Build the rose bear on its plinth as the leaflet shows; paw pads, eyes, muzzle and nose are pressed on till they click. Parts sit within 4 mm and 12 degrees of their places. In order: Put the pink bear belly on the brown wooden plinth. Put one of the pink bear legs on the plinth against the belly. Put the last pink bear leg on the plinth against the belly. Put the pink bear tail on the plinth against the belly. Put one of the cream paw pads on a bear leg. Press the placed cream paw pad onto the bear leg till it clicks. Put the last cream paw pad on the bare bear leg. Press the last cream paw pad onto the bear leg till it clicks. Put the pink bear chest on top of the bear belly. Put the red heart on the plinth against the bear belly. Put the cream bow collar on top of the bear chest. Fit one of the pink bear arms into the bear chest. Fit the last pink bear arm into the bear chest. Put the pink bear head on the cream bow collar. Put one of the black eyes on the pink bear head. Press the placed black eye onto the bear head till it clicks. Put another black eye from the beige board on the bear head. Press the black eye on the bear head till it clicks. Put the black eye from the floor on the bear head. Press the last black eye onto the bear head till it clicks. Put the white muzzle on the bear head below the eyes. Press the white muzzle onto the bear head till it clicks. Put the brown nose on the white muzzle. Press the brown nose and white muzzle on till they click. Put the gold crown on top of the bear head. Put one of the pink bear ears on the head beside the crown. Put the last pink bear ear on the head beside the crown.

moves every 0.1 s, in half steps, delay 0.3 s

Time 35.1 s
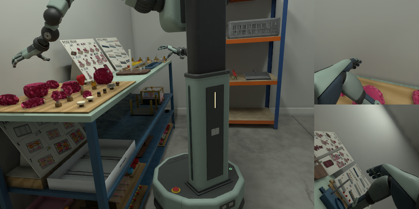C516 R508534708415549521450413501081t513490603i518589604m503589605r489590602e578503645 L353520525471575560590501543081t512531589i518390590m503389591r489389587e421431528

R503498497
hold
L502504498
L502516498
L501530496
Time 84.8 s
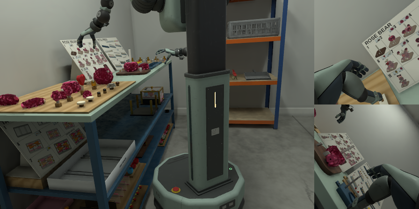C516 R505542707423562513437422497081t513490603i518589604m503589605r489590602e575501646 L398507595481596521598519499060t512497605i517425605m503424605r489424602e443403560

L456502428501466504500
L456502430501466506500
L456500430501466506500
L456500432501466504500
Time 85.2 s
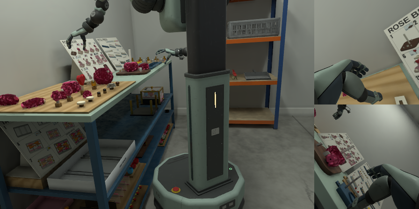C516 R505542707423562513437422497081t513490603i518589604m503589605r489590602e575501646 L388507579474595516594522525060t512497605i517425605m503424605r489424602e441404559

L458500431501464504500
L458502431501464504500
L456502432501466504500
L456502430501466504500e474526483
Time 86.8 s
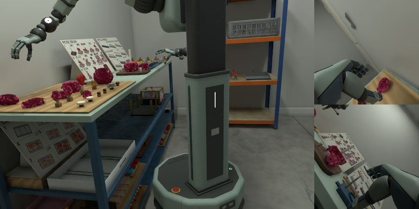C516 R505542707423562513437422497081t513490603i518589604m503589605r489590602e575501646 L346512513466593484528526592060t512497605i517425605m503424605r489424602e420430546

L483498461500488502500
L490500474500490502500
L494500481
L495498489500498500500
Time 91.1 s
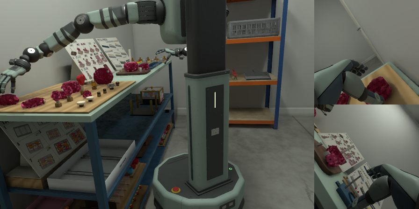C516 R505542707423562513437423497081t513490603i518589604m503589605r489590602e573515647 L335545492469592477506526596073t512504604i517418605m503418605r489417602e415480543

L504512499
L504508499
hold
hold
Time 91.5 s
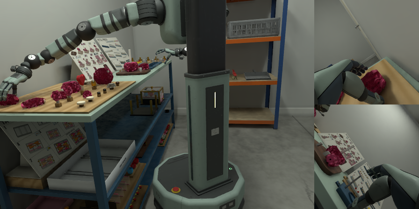C516 R505542707423562513437423497081t513490603i518589604m503589605r489590602e573515647 L335552492470592477506526596073t512504604i517418605m503418605r489417602e417488542

hold
Lt500497500i500503500m500503500r500504500
Lt500495500i500505500m500505500r500505500
Lm500505500r500505500
Lt500496500i500504500m500505500r500505500
Lt500495500i500505500m500505500r500505500
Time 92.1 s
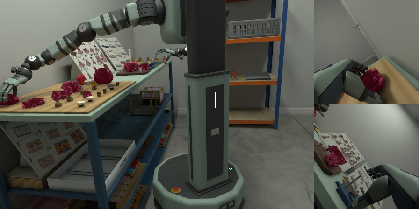C516 R505542707423562513437423497081t513490603i518589604m503589605r489590602e573515647 L335553492469592477506526596070t512502605i517420605m503419605r489419602e417489542

Li500505500m500505500r500505500
Lt500496500i500505500m500505500r500505500
Lt500496500i500505500m500505500r500505500
Lt500496500i500505500m500505500r500505500
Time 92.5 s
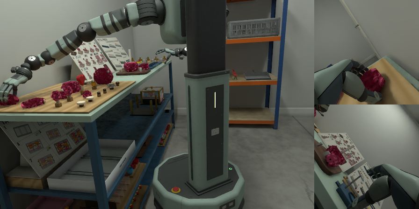C516 R505542707423562513437423497081t513490603i518589604m503589605r489590602e573515647 L335553492469592477506526596059t513497605i517426605m503425605r489425602e417489542

Lt500496500i500505500m500505500r500505500
Lt500496500i500505500m500505500r500505500
Lt500501500i501500500m500505500r500505500
Lt500494500i500502500m500501500
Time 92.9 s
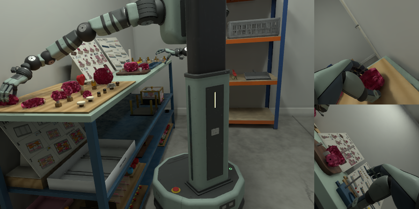C516 R505542707423562513437423497081t513490603i518589604m503589605r489590602e573515647 L335553492469592477506526596049t513493605i517431605m503431605r489431602e417489542

Lt501486499i500506499m500502499
Lt501480498i499509499m500503499r500502500
hold
Lt500481497i500511499m500506499
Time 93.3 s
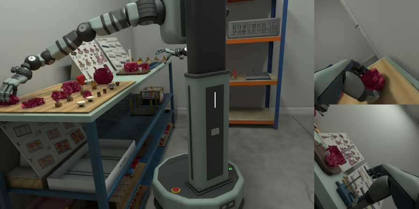C516 R505542707423562513437423497081t513490603i518589604m503589605r489590602e573515647 L335553492469592477506526596047t513493605i518433605m503433606r489436602e417489542

Lr501503499
hold
hold
L504488501
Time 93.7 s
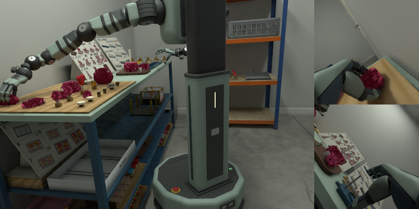C516 R505542707423562513437423497081t513490603i518589604m503589605r489590602e573515647 L335553492469592477506526596045t513491605i518433605m503433605r489435602e417489542

L504480501
L504470501
L506460501500502500500
L513452505500504502500
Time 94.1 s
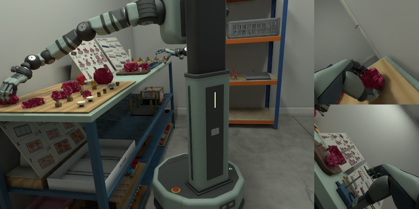C516 R505542707423562513437423497081t513490603i518589604m503589605r489590602e573515647 L335552492469592477506526596045t513491604i518434606m503434605r490436602e417488542

L521450514498508502500
L527448521498510502500
L530444524500510502500e509404502
L534442525500512502500e516404507
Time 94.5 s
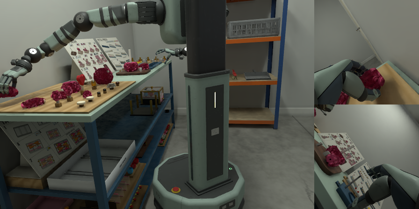C516 R505542707423562513437423497081t513490603i518589604m503589605r489590602e573515647 L337544494468592478508526596045t513491604i518434606m503434605r490436602e415477543

L537446537500516502500e522410507
L542452550500518502500e527418510
L542462562500522502500
L543476573500526500500
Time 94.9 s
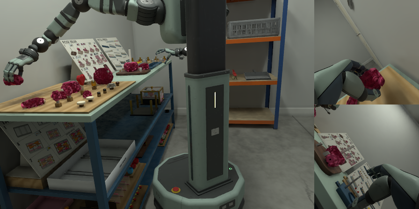C516 R505542707423562513437423497081t513490603i518589604m503589605r489590602e573514647 L343532499465592481517527595045t513491604i518434606m503434605r490436602e417455543

L544484580500526498500t499482497r500502500
L547486582500526498500
L549486581500526500500
L547486582500528500500
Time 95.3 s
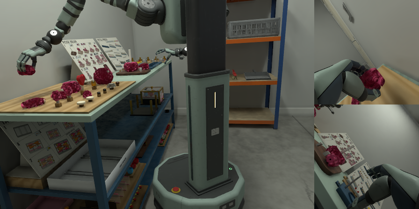C516 R505542707423562513437423497081t513490603i518589604m503589605r489590602e573514647 L352525515461591487534527590045t513491604i518434606m503434605r490436602e423439545

L545486582500528498500
L545486582500526498500
L545486582500526498500
L543486583500528498500
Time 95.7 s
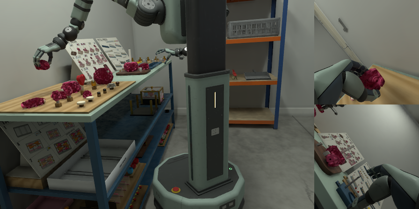C516 R505542707423562513437423497081t513490603i518589604m503589605r489590602e573514647 L362522534460591495552527581045t512491604i518434606m503434605r490435602e429430552

L541486583500528500500
L543486583500528500500
L545488582500528498500
L547488582502526498500
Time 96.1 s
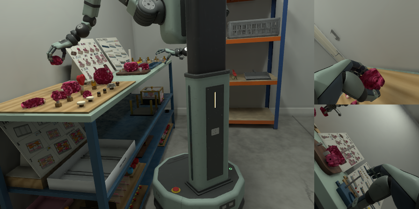C516 R505542707423562513437423497081t513490603i518589604m503589605r489590602e573514647 L371519553461592503568527568045t512491604i518434606m503434605r490435602e436424558

L548488580502526500500
L550488577500528500500
R501498496 L551492575500528498500
L553494572500526498500e529494522
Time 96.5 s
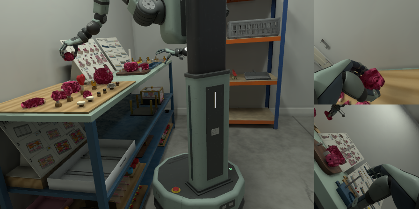C516 R505542707423562513437423497081t513490603i518589604m503589605r489590602e573514647 L381517572463592511581527552045t512491604i518434606m503434605r490435602e443420565

L556494570500526500500e530496524
L558494569500526500500
L560496569500526500500
L562498566502526500500
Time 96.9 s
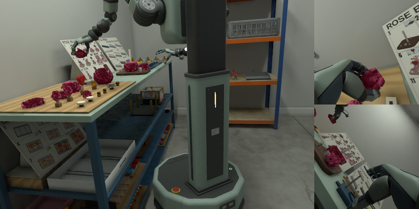C516 R505542707423562513437423497081t513490603i518589604m503589605r489590602e573515647 L392515589466592518590526534045t512491604i518434606m503434605r490435602e450417571

L564500566502528500500
L564502568500528500500
L564502568500526500500
L564500566500526500500t501481498m501505499
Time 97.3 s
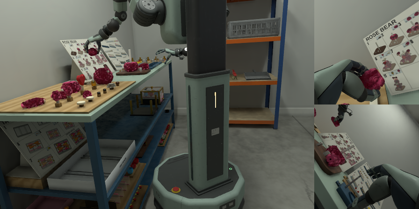C516 R505542707423562513437423497081t513490603i518589604m503589605r489590602e573515647 L406515605470592525595527515045t512491604i518434606m503434605r490435602e458416577

L564498566500526500500
L564498566502526500500
L564498566502524498500
L564498566500522498500
